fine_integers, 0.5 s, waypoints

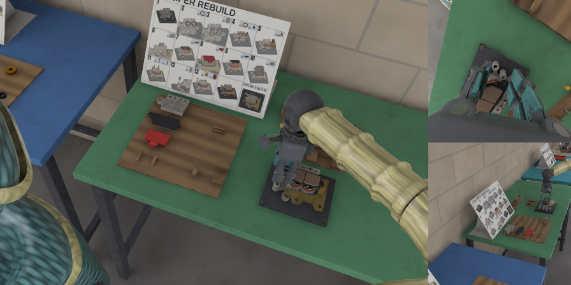R 651 -285 91, 0 0 -100, 94 34 0, 42. Base. Camera -6 -359 971, 57 24 -78, 46 -88 7
65081,-28493,9079,18048,25683,-63,4183,0,0,0

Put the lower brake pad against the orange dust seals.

65018,-28553,7935,17817,25770,-41,3208,5,2,2
